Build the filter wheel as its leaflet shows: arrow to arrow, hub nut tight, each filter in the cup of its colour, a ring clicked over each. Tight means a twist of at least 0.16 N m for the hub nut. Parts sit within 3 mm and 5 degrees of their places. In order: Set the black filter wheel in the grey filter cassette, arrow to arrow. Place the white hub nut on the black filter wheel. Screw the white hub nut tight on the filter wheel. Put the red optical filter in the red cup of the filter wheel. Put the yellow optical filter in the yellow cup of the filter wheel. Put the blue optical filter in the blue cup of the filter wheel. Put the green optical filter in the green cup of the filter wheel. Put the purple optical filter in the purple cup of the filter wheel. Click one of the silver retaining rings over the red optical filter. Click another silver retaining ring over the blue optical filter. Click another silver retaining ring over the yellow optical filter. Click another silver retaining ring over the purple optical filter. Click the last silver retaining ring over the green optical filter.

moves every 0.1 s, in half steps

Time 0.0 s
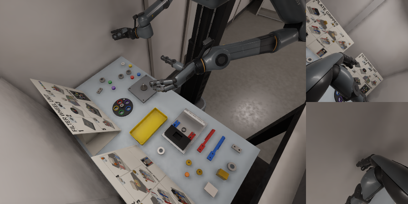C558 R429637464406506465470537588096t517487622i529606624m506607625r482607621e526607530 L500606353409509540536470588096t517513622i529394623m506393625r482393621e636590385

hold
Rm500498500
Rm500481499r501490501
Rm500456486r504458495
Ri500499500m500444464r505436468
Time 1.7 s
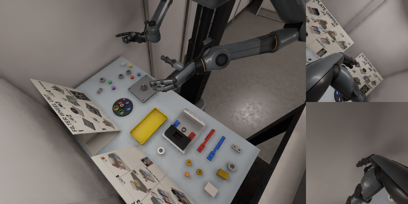C558 R440644462420488442441531575071t517487622i529605624m506544575r487540567e525602538 L500606353409509540536470588096t517513622i529394624m506393625r482393621e636590385

R549512476500466517500
R549506470502466516500
R550500461502466518500i500499501
R549494453505466520500t500506502i499489502e469498509
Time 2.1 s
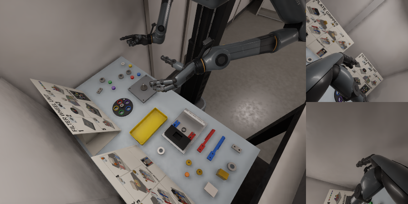C558 R452645454439479423421521557071t517487622i529605624m506544575r487540567e522599542 L500606353409509540536470588096t517513622i529394623m506393625r482393621e636590385

R549490446507466519500t500511502i498483502e467500503
R548488438509468518500t500512502i499486501
R545488431511468519500t500511500i499490499
R541488426514470522500t500510499i499491499
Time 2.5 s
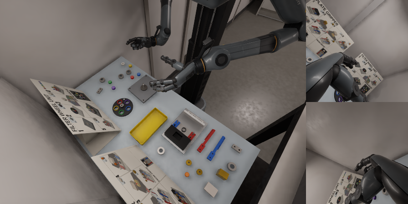C558 R463642440462478410407505538048t517501624i527587625m506544575r487540567e516600541 L500606353409509540536470588096t517513622i529394623m506393625r482393621e636590385

R537490419516472522500t500509500i499490500
R529494415518474521500t500511500i499488500
R520502414522474520500t500512500i500495500
R512510415526476518500i500495500
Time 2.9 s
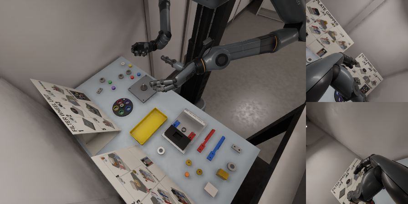C558 R470642421483488402403485519029t517514624i526576625m506544575r487540567e511605536 L500606353409509540536470588096t517513622i529394624m506393625r482393621e636590385

R507516417527476516500t500508500i500497500
R502524421526474514500t500505499i499489498m500500498r500500499e461518469
R496528423527474511500t500499500i500498500m500500499r500501500e458516466
R491534427527474510500t500499500i500499500r500501500
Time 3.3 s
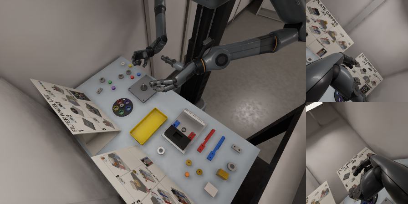C558 R472648404502506400404473497022t517519623i526569624m506544574r487540566e504609528 L500606353409509540536470588096t517513622i529394624m506393625r482393621e636590385

R485534429527474510500t500501500i501504501m500500501r500500501
R482538432528472507500
R478538438528472507500r500499500
R473538442527472505500
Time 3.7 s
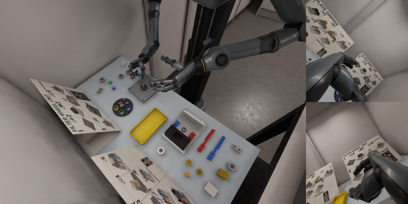C558 R469657390521525406409470472022t517520623i526572625m506544575r487540567e495611519 L500606353409509540536470588096t517513622i529394623m506393625r482393621e636590385

R469536443527472505500
R464534447529472503500
R459534451530474502500
R454534455531476504500
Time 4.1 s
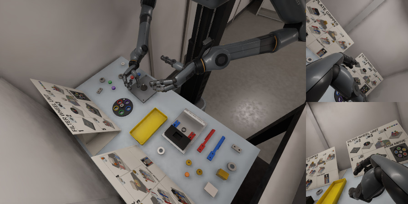C558 R462665378538545419418476448021t517520623i526572625m506544575r487540567e486611508 L500606353409509540536470588096t517513622i529394624m506393625r482393621e636590385

R449532459533478503500
R447530464535480502500
R447532470537484502500
R446528473537490502500
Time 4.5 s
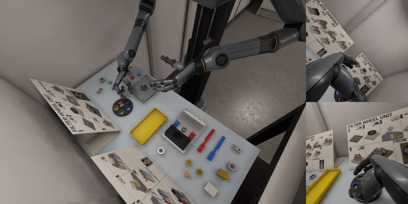C558 R451672371547564439426490433021t517520623i526572625m506544575r487540567e484613493 L500606352409509540536470588096t517513622i529394624m506393625r482393621e636590385

R446526475537494504500
R449524476538496506500
R456522478538498506500
R468520482532500508500
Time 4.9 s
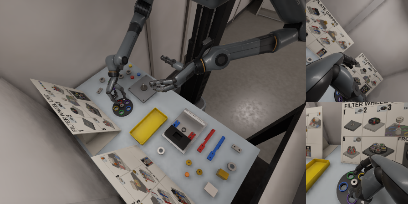C558 R440678367546579460428506431021t517520623i526572625m506544575r487540567e479609478 L500606353409509540536470588096t517513622i529394624m506393625r482393621e636590385

R480520486524500506500
R491514493515500505500
R497506497
hold
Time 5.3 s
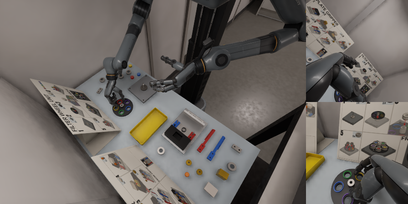C558 R438681366544584467428510431021t517520623i526572625m506544575r487540567e478606471 L500606352409509540536470588096t517513622i529394624m506393625r482393621e636590385

hold
hold
R502502499
R503506497
R502508495
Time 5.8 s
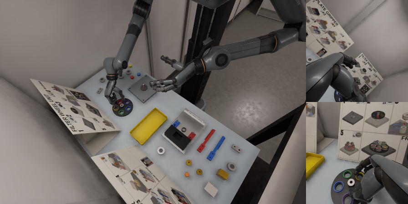C558 R439681365543584467428510431021t517520623i526572625m506544575r487540567e478606470 L500606352409509540536470588096t517513622i529394624m506393625r482393621e636590385

R502508495
R504508494
R505510496
R505508496
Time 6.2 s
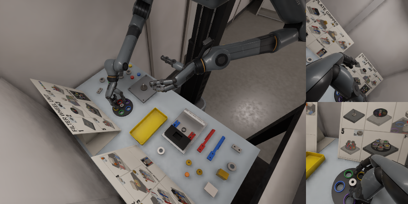C558 R439683364543584467428510431021t517520623i526572625m506544575r487540567e478605468 L500606353409509540536470588096t517513622i529394623m506393625r482393621e636590385

R503510497
R501510497
R501510497
R501510497
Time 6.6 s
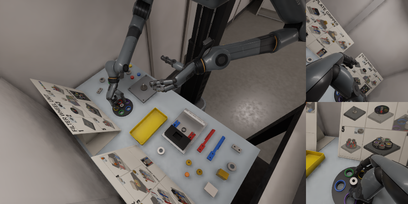C558 R440685363543584467428510431021t517520623i526572625m506544575r487540567e478605466 L500606353409509540536470588096t517513622i529394624m506393625r482393621e636590385

R502510499
R501510502
R500512500
R500512500
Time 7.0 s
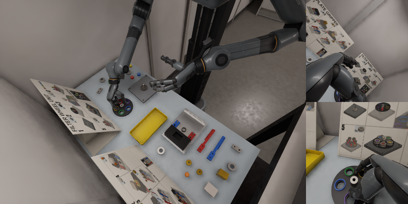C558 R440687363543584467428510431022t518520623i526572625m506544575r487540567e478604464 L500606353409509540536470588096t517513622i529394624m506393625r482393621e636590385

R501498502
Rt498500500
Rt498500501i500501500
Rt499500500
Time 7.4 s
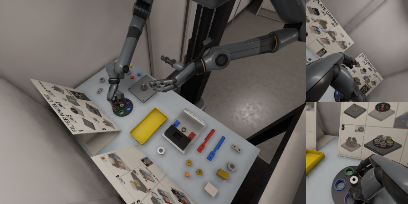C558 R440687363543584467428510431022t517520623i526572625m506544575r487540567e478604464 L500606352409509540536470588096t517513622i529394623m506393625r482393621e636590385

hold
Rt500501500
Rt500505500i500496500
R499500498i500495500
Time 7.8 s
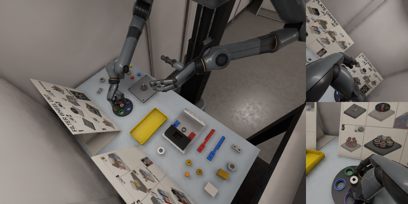C558 R440687363543584467428510431021t517521624i526572625m506544575r487540567e478604464 L500606353409509540536470588096t517513622i529394624m506393625r482393621e636590385

R499498498t500505500
Rt499500500i500495500
Rt500499500i500495500
Ri500495500
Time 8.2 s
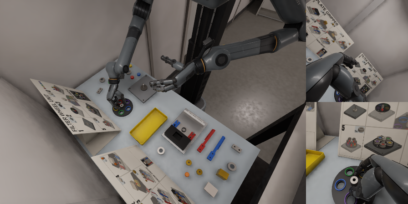C558 R440687363543584467428510431016t517523624i525566625m506544575r487540567e478604464 L500606353409509540536470588096t517513622i529394623m506393625r482393621e636590385

Ri500495500
Ri500495500
Ri500497500
Rt500506499i499495498m500500499r500500499
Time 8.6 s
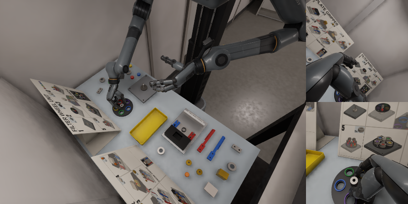C558 R440687363543584467428510431015t517522624i525562625m506544575r487540567e478604464 L500606352409509540536470588096t517513622i529394623m506393625r482393621e636590385

Rt500511498i499492497m500500497r500500497
Rt501511498
Rt501512498i499491497m500500497r500500497
R498492501t501515497i499488496m500500497r500500497
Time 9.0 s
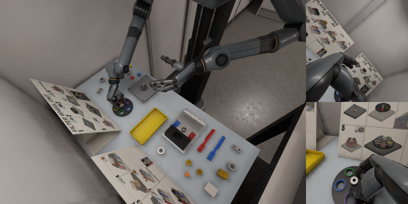C558 R440686363544584467428510431013t516523624i525561625m506544572r487540563e478604464 L500606352409509540536470588096t517513622i529394623m506393625r482393621e636590385

R500476500t502517496i499486495m500500497r500500497
R504454505500504500500t503517496i499485495m500500497r500500497
R515434518501510502500t503515496i499487495m500500497r500500497e505526575
R530426532503518503500t503516496i499486494m500500497e513530591
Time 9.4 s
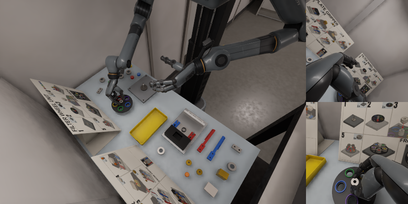C558 R441678365542584466425510434007t516528623i525558624m506544568r487540560e479608474 L500606352409509540536470588096t517513622i529394623m506393625r482393621e636590385

R548434545503526501500t503517495i499485493m500500497r500501498e543536585
R554446551501532502500t503518495i498483493m500500497r500501498e572536572
R556456556501536502500m500500497e573528567
R559464558501536502500e573520561
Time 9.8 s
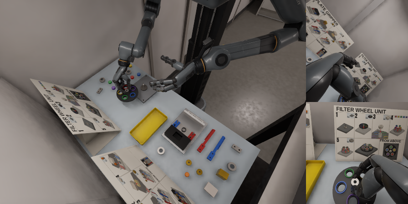C558 R453665377529586458410509456006t514528623i524558624m506544564r487541558e491615491 L500606353409509540536470588096t517513622i529394623m506393625r482393621e636590385

R559472559500534500500t505518495m500501499r500501499e570514558
R561478559499534498500e568508554
R560486561499534498500e563502556
R562496561497534499500e559498553
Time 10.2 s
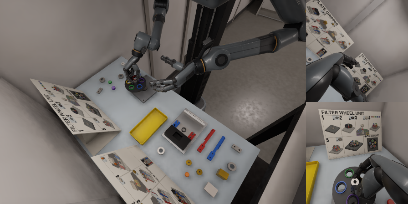C558 R465660391518585451402509481007t514528623i524558624m506545564r487542557e506617504 L500606353409509540536470588096t517513622i529394623m506393625r482393621e636590385

R559514558496534499500e569494545
R548530546495528498500e562492531
R531540527497516499500e528494518
R515536512499506498500e505498507
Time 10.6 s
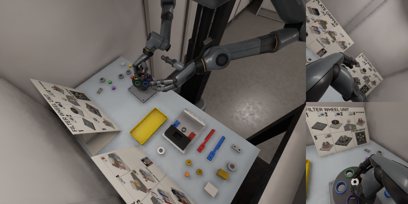C558 R473666399509584446400510498007t514528623i524558624m506545564r487542557e517615511 L500606353409509540536470588096t517513622i529394623m506393625r482393621e636590385

R501520504
R498506501
hold
hold
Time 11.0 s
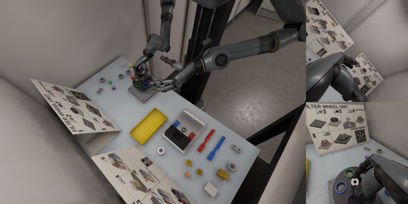C558 R473668399510584446401511498007t514528623i524558624m506545564r487542557e517615511 L500606352409509540536470588096t517513622i529394623m506393625r482393621e636590385

hold
R500496494504504499500e493502492
R500494487505506496500e488504483
R499492485504508494500t506518495r500501500e484506480
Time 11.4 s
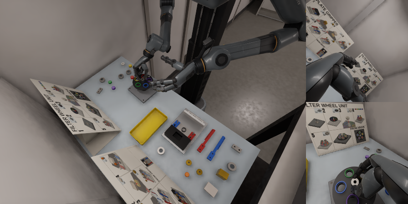C558 R473668397510585448401512501007t514528623i524558624m506545564r487542557e516616510 L500606353409509540536470588096t517513622i529394623m506393625r482393621e636590385

R500494489504508494500e485504482
R502494493503504497500
hold
hold
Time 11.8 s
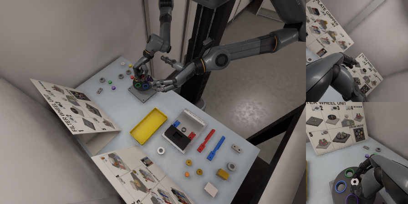C558 R473667396510585449401514504007t515528623i524558624m506545564r486543557e514616507 L500606352409509540536470588096t517513622i529394623m506393625r482393621e636590385

hold
hold
R498504501501496502500
R498508501501492504500
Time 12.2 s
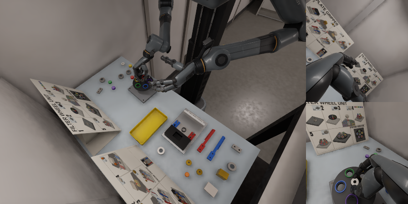C558 R473667396510585449401514503007t515528623i524558624m506545564r486543557e513616507 L500606352409509540536470588096t517513622i529394623m506393625r482393621e636590385

R498510501
R500508500
R500508500
R500508500
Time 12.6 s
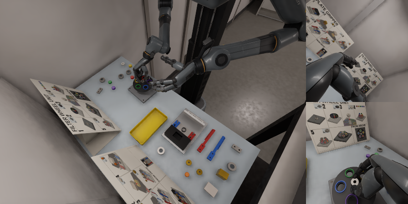C558 R473670396511586450401513501007t515528623i524558624m506545564r486543557e513616507 L500606353409509540536470588096t517513622i529394624m506393625r482393621e636590385

R501510502
R501510502
R501510502
R500508500
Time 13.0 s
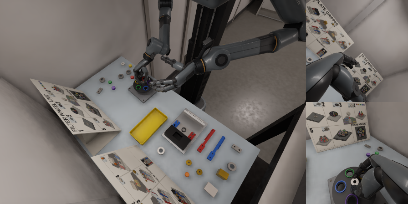C558 R473672396511586450401513501007t515528623i524558624m506545564r486543557e513616507 L500606352409509540536470588096t517513622i529394623m506393625r482393621e636590385

R500508500
R500508500
R500510500
R500510500
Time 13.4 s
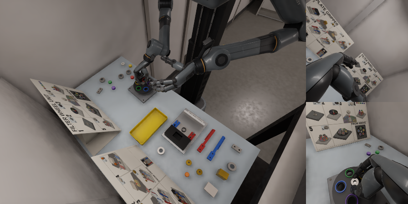C558 R473675396511586450401513501007t515528623i524558624m506545564r486543557e513617507 L500606352409509540536470588096t517513622i529394624m506393625r482393621e636590385

R501508502
R501508502
R500510500
R500510500
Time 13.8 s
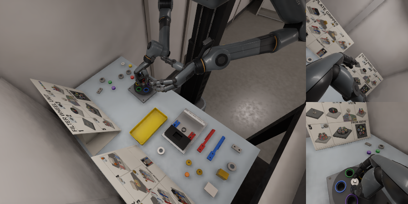C558 R473677396511586450401513501007t515528623i524558624m506545564r486543557e513617506 L500606352409509540536470588096t517513622i529394623m506393625r482393621e636590385

R500510500
R500510500
R500508500
R500508500
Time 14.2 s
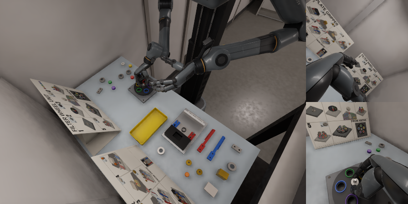C558 R473679396511586450401513501007t515528623i524558624m506545564r486543557e513617506 L500606353409509540536470588096t517513622i529394623m506393625r482393621e636590385

R501510502
R500498500
hold
hold
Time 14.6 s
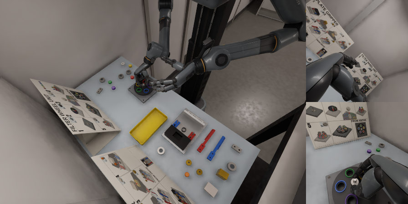C558 R473679396511586450401513501007t515528623i524558624m506545564r486543557e513617506 L500606352409509540536470588096t517513622i529394623m506393625r482393621e636590385

hold
hold
hold
R500500500500498500500t504513497i499488495
R500500500500496500500t501504499i500496499
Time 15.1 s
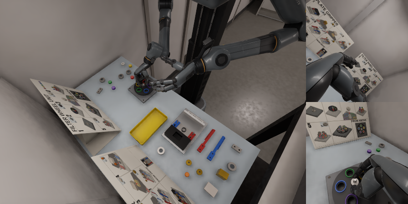C558 R473679396511586450401513500007t515528623i524558624m506545564r486543557e513617506 L500606353409509540536470588096t517513622i529394624m506393625r482393621e636590385

Rt500499500i500501500
Rt500499500i500501500
Rt500498500i500502500
R500498500t500498500i500502500
R498478501t501494500i501509500m500499502r500499502
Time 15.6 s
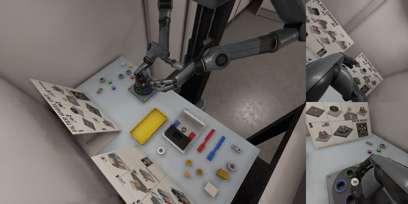C558 R473679396511586450401513499011t515525623i525561625m506545564r486543557e512617506 L500606353409509540536470588096t517513622i529394623m506393625r482393621e636590385

R496456506501500502500t501492500i501511500m500499506r500499505
R485444524501502510500t501495500i501510500m500498507r500498507
R474444545503506520500t501501500i500503500m500499507r500498506
R465462557504508528500t501499500i501504500m500500506r500499505e502488546
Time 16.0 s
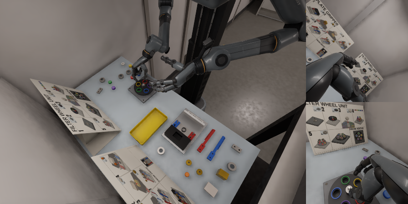C558 R470669399506587450400508500022t516519623i526571625m506543570r487541562e514616511 L500606352409509540536470588096t517513622i529394623m506393625r482393621e636590385

R463484562504510535500e497488546
R460500565505510538500r500500502
R455508571507510538500
R450512579510508533500
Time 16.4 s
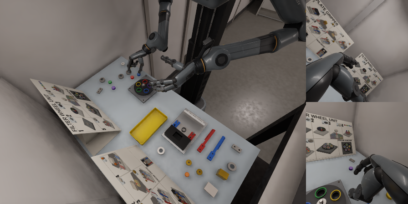C558 R460666415477586455403479508024t517519623i526574625m506544574r487540566e513613521 L500606353409509540536470588096t517513622i529394624m506393625r482393621e636590385

R445514585513508525500
R441514585522506509500e481482536
R440514581529504492500e478482533
R441512572529502481500e477484525
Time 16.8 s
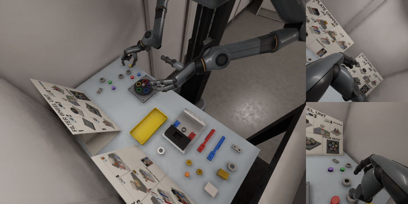C558 R447669434469590469405470508024t517518623i526574625m506544574r487540566e510609529 L500606353409509540536470588096t517513622i529394623m506393625r482393621e636590385

R449512565529500475500e477488519
R454512557529500473500e470492511
R457516553529500473500e463494505
R459528551525500474500e461494499
